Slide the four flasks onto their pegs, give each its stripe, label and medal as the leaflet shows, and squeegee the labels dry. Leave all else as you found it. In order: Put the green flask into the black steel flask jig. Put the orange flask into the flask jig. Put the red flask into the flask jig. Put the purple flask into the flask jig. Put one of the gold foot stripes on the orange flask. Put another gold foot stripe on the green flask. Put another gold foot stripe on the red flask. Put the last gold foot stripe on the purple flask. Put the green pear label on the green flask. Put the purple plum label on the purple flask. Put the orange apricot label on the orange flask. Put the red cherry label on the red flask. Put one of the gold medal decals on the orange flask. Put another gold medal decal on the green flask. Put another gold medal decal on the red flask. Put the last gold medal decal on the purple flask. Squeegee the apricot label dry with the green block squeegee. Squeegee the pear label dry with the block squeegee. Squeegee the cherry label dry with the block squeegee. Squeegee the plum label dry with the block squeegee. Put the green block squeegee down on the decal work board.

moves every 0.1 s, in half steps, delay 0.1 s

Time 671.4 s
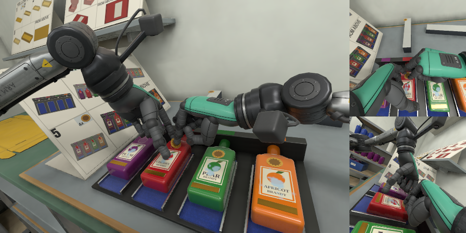C525 R496550324441578520440441554000t521544580i517548625m506544575r490540567l478539560e596526241 L491548318535587465492465407058t515503624i515404625m506456574r490460566l479461560e395527289 E529507

hold
R498500502
Li500500501
hold
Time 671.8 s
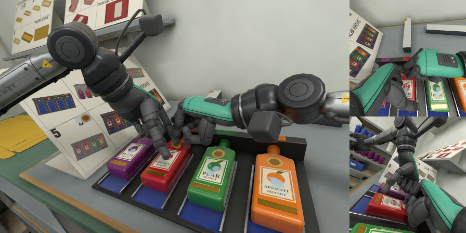C525 R495550324441578520440441554000t521544580i517548625m506544575r490540567l478539560e595526242 L491548318535587465492465407058t515503624i515403625m506456574r490460566l479461560e395527289 E529507

hold
hold
hold
hold
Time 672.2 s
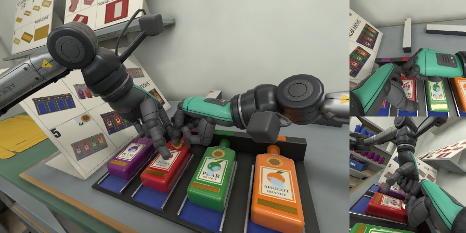C525 R495550325441578520440441554000t521544580i517548625m506544575r490540567l478539560e595526242 L491548318535587465492465407058t515503624i515403626m506456574r490460566l479461560e395527289 E529507

R504496500
R506494502
R506496504
R504502504 Li499500499
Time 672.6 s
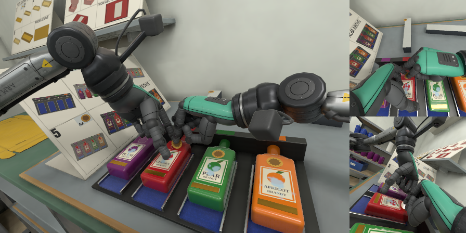C525 R495550325441578520440441554000t521544580i517548625m506544575r490540567l478539560e595526242 L491548318535587465492465407058t515503624i515403626m506456574r490460566l479461560e395527289 E529507

R502506502
R500506502
R498506504
R498508502
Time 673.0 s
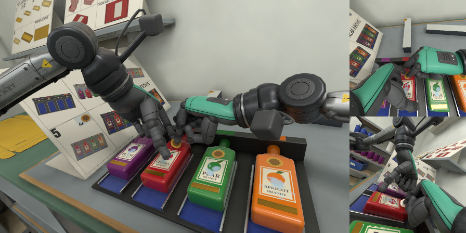C525 R496550326441578520440441554000t521544580i517548625m506544575r490540567l478539560e595527242 L491548318535587465492465407058t515503624i514403625m506456574r490460566l479461560e395527289 E529507

R498508502
Li501501501
R498506500
Li502503501
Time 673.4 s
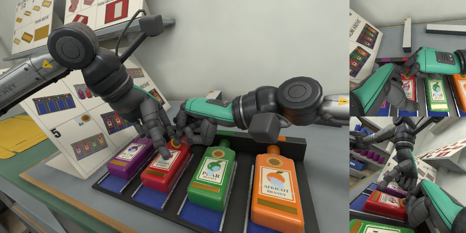C525 R496551326441578520440441554000t521544580i517547624m506544575r490540567l478539560e595528243 L491548318534587465492465407059t515503624i514401624m506456574r490460566l479461560e395527290 E529507

Li502504501
Li502505501
hold
Li502505501
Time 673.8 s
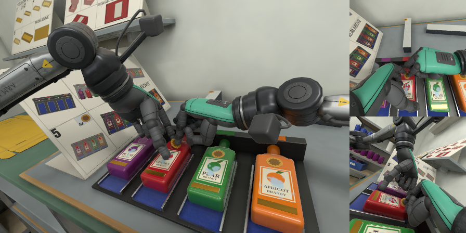C525 R496552326441578520440441554000t521544580i517547624m506544575r490540567l478539560e595528243 L491548318535587465492465407059t515503624i514401625m506456574r490460566l479461560e395527290 E529507

Ri500502501
hold
hold
Ri499503501 Li501504501
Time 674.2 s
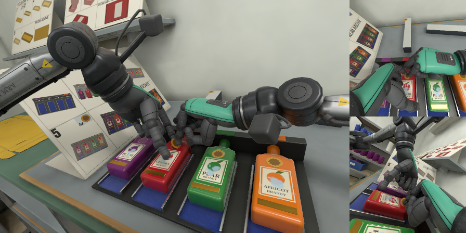C525 R496552326441578520440441554000t521544580i518546624m506544575r490540567l478539560e595528243 L491548318535587465492465407058t515503624i515403625m506456574r490460566l479461560e395527290 E529507

hold
Ri499504501
hold
hold
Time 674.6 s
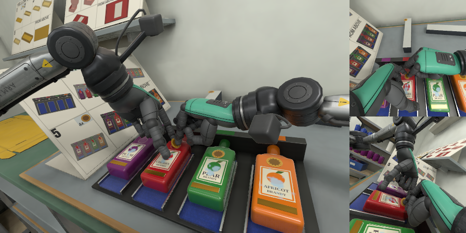C525 R496552326441578520440441554000t521544580i517546624m506544575r490540567l478539560e595528243 L491548319535587465492465406058t515503624i515403625m506456574r490460566l479461560e395527290 E529507

hold
Ri499505502 L498500500
hold
R498504500i499506502 L498502502
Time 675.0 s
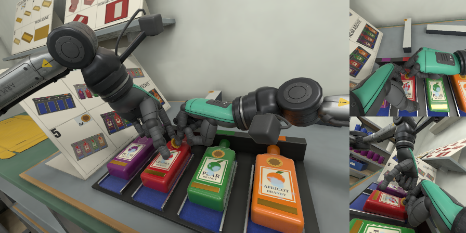C525 R496552326441578520440441554000t521544580i517546624m506544575r490540567l478539560e595528243 L491548319535587465492466406058t515503624i515404625m506456574r490460566l479461560e394527289 E529507

R500506500 L498502504
Ri499504501 L498500504
Ri499504501 L498498502i500502501
L498498502
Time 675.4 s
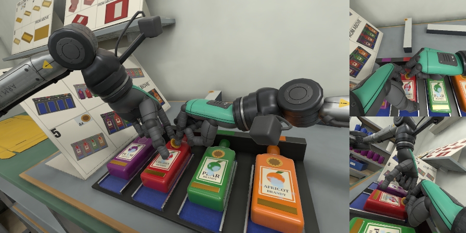C525 R496552326441578520440441554000t521544580i517549625m506544575r490540567l478539560e595528243 L490548319535587465492465407058t515503624i515404626m506456574r490460566l479461560e394528289 E529507

Ri499506502
hold
hold
Ri500502500 L500500498
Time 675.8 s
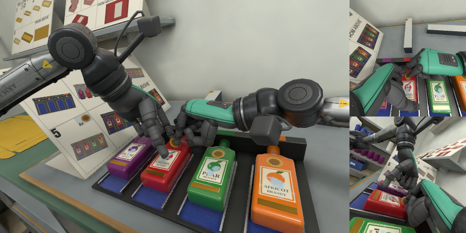C525 R496552326441578520440441554000t521544580i517551625m506544575r490540567l478539560e595528243 L490548320535587465492465407058t515503624i515403626m506456574r490460566l479461560e394528289 E529507

Ri500501500 Li501502500
L500498500
Ri500499500
L500498502
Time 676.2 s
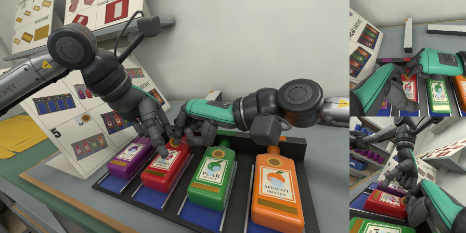C525 R496552326441578520440441554000t521544580i517551625m506544575r490540567l478539560e595528243 L490548320535587465492465407058t515503624i515404626m506456574r490460566l479461560e394528289 E529507

Ri500499500 L498496502
R500500498i500499500 L498496502
R504494494i500499500
R506490490i500498499 Li500499500
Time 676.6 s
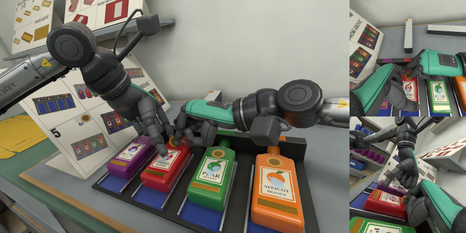C525 R496552326441578520440441554000t521544580i517550625m506544575r490540567l478539560e595528243 L490547320535587465492465407057t515503624i516405626m506456574r490460566l479461560e394528289 E529507

R505488488
R502490490
R502492490i500499500 L500500496
R500496492i500498500 L502502494i500499499
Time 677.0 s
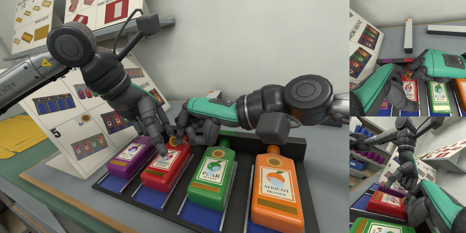C525 R497550324441578520440441554000t521544580i517548624m506544575r490540567l478539560e597527241 L490547320535587465492465407058t515503624i516404626m506456574r490460566l479461560e394528289 E529507

R498496494i500499500 L504502494
R498498496 L504502494
Ri500501500 L504504496e500492498
L502504498
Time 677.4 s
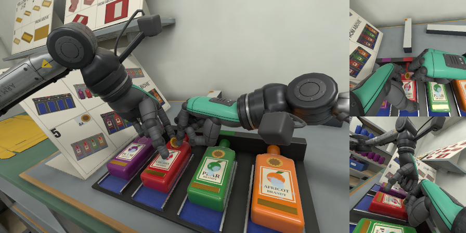C525 R497550323441578520440441554000t521544580i517547624m506544575r490540567l478539560e597526240 L490548319535587465492465407058t515503624i516403625m506456574r490460566l479461560e394528289 E529507

R498498502 L500502498
R496502502 Li499500501
Ri500502501
hold
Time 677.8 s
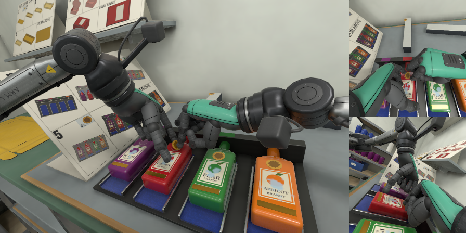C524 R497551323441578520440441554000t521544580i518545624m506544575r490540567l478539560e597527241 L491549319535587465492466406058t515503624i516403625m506456574r490460566l479461560e394528290 E529507

R500500500 L500502498
hold
hold
R498500502 Li499499499
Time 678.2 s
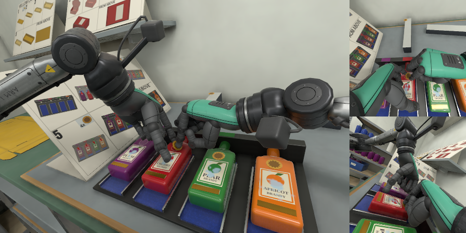C525 R496551323441578520440441554000t521544581i518547624m506544575r490540567l478539560e597527241 L491549319535587465492466406058t515503624i515404626m506456574r490460566l479461560e394528290 E529507

L498500498
R496500504
R494500506 L498498500
R494502506
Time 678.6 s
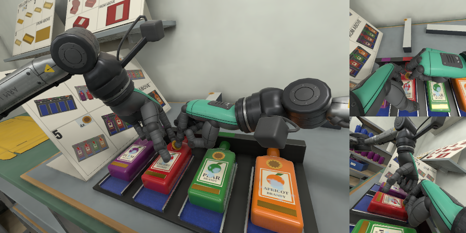C525 R496551324441578520440441554000t521544581i518547624m506544575r490540567l478539560e596527241 L491549319535587465491466406058t515503624i515403625m506456574r490460566l479461560e394528289 E529507

R496502506 L498500500
R496504504 L498500500
R498504502
R498506502
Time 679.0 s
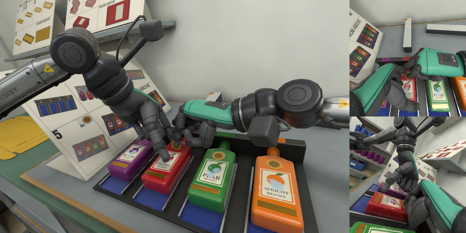C525 R495552325441578520440441554000t521544580i518547624m506544575r490540567l478539560e595527243 L490549319535587465491466406058t515503624i514403625m506456574r490460566l479461560e394528289 E529507

R498506502 Li501500500
R498506502
R500506500i499501500
R500508500 Li501502501
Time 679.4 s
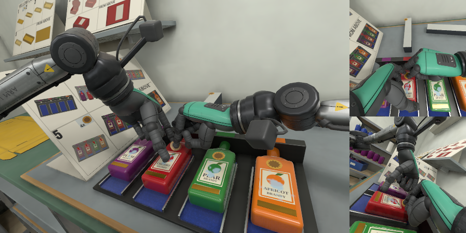C525 R495553326441578520440441554000t521544580i518547624m506544575r490540567l478539560e595528243 L490549319534587465492466407059t515503624i515402625m506456574r490460566l479461560e394528289 E529507

hold
Ri499502501
Li500503501
Li500504501
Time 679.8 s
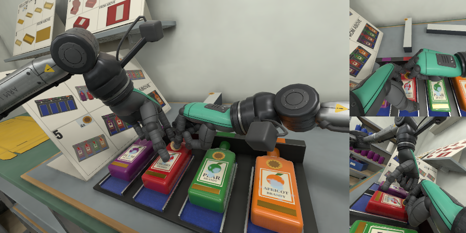C524 R495553326441578520440441554000t521544580i517546624m506544575r490540567l478539560e595528243 L490549319535587465492466406059t515503624i515401625m506456574r490460566l479461560e394528289 E529507

R498508502
hold
Li501505501
R500508500 Li501506501
L502498500
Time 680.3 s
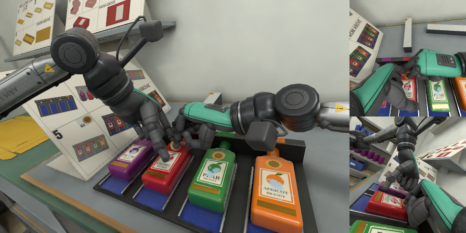C524 R495553326441578520440441554000t521544580i517547624m506544575r490540567l478539560e595528243 L490549319535587465492466406059t515503624i515401625m506456574r490460566l479461560e394528289 E529507

R500508500 L502498500i501506501
R500510500 L500498502i501506501
R500510500
L500498504
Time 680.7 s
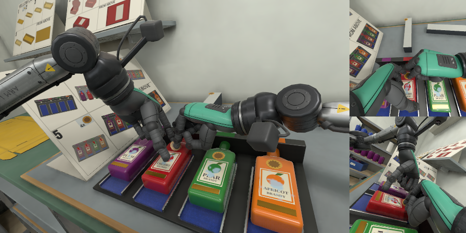C524 R495553325441578520440441553000t521544580i517548625m506544575r490540567l478539560e595528243 L490549319534587465492465407058t515503624i515403625m506456574r490460566l479461560e394528290 E529507

L500498504
Ri500499500
hold
hold
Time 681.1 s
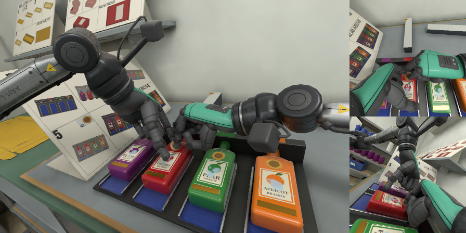C525 R495553325441578521440441553000t521544580i517549625m506544575r490540567l478539560e595528243 L490549320534587465492465407058t515503624i515404625m506456574r490460566l479461560e394528290 E529507

R500508500 L498498502
Li501503501
L498498504
hold
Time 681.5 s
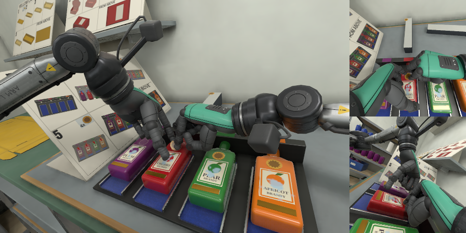C524 R495553325441578520440441553000t521544580i517547624m506544575r490540567l478539560e596529243 L490549320535587465492465407057t515503624i515405626m506456574r490460566l479461560e394528290 E529507

L500500504i500501500
R500502500500500500500 L500500504
Ri499502501 L500500504i500499500
hold
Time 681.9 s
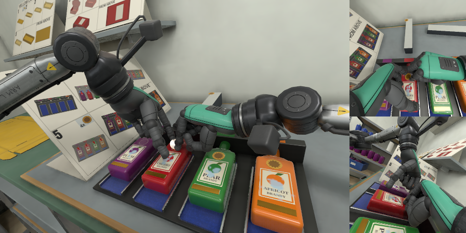C525 R495554325441578520440441554000t521544580i517547624m506544575r490540567l478539560e596529243 L490549321535587465492465407056t515503624i516406626m506456574r490460566l479461560e394528290 E529507

L500500500i500498499
Li499499499
Li499498499
Ri500499500
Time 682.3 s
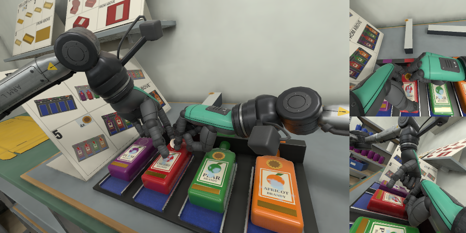C525 R495554325441578520440441554000t521544580i517549625m506544575r490540567l478539560e596529242 L490549321535587465492465407057t515503624i516405625m506456574r490460566l479461560e395528290 E529507

hold
hold
R498498500
R498494500
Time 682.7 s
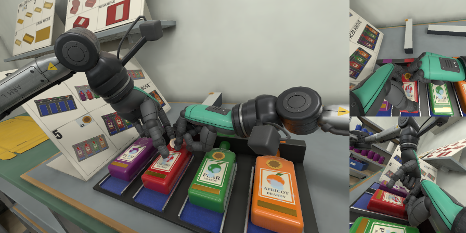C525 R495554325441578520440441554000t521544580i517547624m506544575r490540567l478539560e596529242 L490549321535587465492465407058t515503624i515403625m506456574r490460566l479461560e395528290 E529507

R500490502
R500486504
R496484508
R495488512e492504510
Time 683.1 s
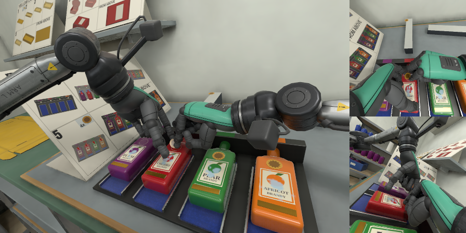C525 R495552326441578520440441554000t521544580i517547624m506544575r490540567l478539560e595528243 L490549321535587465492465407058t515503624i515403625m506456574r490460566l479461560e394528290 E529507

R495494514
R495498512 Li500499501
R498498508
R498504504
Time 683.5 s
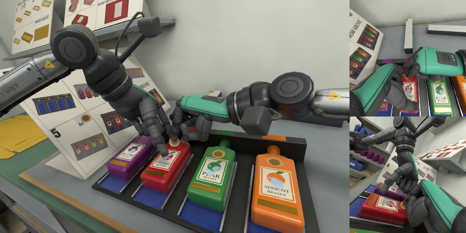C525 R494550328441578520440441554000t521544580i517547624m506544575r490540567l478539560e593527244 L490548321535587465492465407058t515503624i515403625m506456574r490460566l479461560e394528289 E529507

R498506502
R498506500 Li501501500
R500506500
R500508500 Li501502499
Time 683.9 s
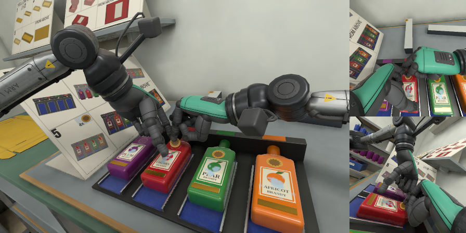C525 R493551329441578520440441554000t521544580i517547624m506544575r490540567l478539560e593528245 L490548321535587465492465407059t515503624i515402626m506456574r490460566l479461560e394528289 E529507

R500508500i500501500
R500508498 Li500504500
R500506498 Li500502500
R500502498
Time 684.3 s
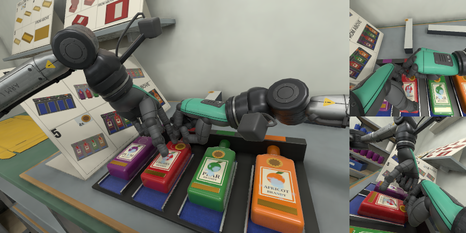C525 R494552329441578520440441554000t521544580i518546624m506544575r490540567l478539560e593529245 L490548321535587465492465407058t515503624i516404625m506456574r490460566l479461560e394528289 E529507

Ri500502501 Li500499500
hold
hold
hold
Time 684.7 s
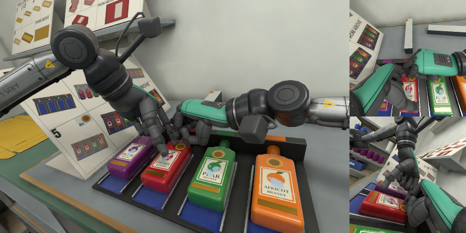C525 R494553329441578520440441554000t521544580i518547624m506544575r490540567l478539560e593529245 L490548321535587465492465407058t515503624i515403625m506456574r490460566l479461560e394528289 E529507

R500496498 L498498500
R502494498
R506492496 L496494502
R512490495 L494492504
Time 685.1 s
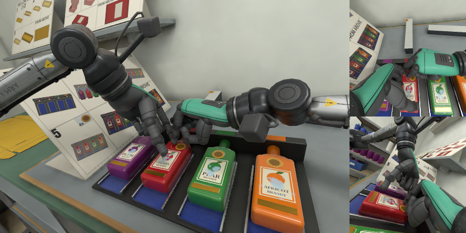C525 R494552328441578520440441554000t521544581i518548624m506544575r490540567l478539560e593529245 L490548321534587465492465407058t515503624i515403625m506456574r490460566l479461560e394528289 E529507

R518492491 L492490506
R525496489 L492488506
R525500489 L492488504
R522504491 L492492502
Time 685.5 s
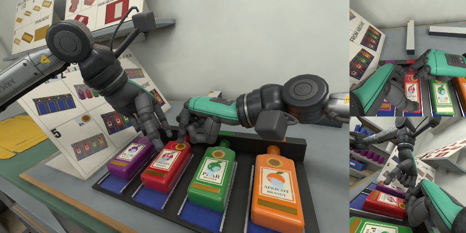C525 R498551326441578520440441553000t521544580i518548625m506544575r490540567l478539560e596529242 L488546322535587465492466407058t515503624i515403625m506456574r490460566l479461560e394528289 E529507

R516508493 L494496500
R512510495
R506510496
R502510498
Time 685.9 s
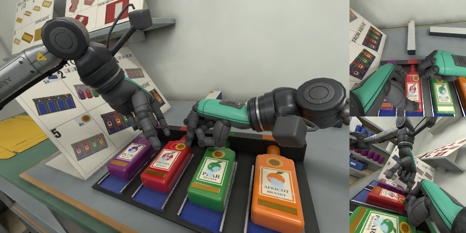C525 R501553325441578520440441554000t521544580i518548625m506544575r490540567l478539560e599530240 L487545323535587465492466407058t515503624i515403625m506456574r490460566l479461560e394528289 E529507

hold
hold
R500500500i499500500
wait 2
R498500500
R496498502
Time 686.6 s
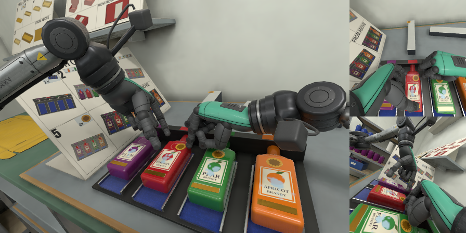C525 R502554325441578520440441553000t521544580i517548624m506544575r490540567l478539560e599531239 L487545322535587465492465407058t515503624i515403625m506456574r490460566l479461560e394528289 E529507

R496498502
R494498502
R494498502i499502500
R494498500
